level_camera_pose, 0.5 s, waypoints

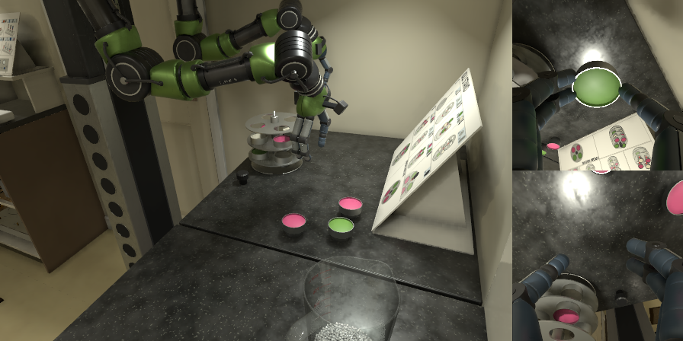R 109 351 741, 0 100 1, -64 1 -76, 62, tips 0 -40 145, 12 39 147, -12 39 146. L 168 304 1103, 4 100 -8, 93 -1 36, 45, tips 0 32 145, 12 -30 146, -12 -30 146. Base. Camera 1353, -4 48 88, 100 7 0
R527588435500600501436501424062t500500500i500500500m500500500 L542576526504600492593499536045t500500500i500500500m500500500 B500500500

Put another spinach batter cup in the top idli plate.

R536605398500600500414500448066t500498500i500503500m500501500 L542576526504600492593499536030t500488497i500509498m500509498
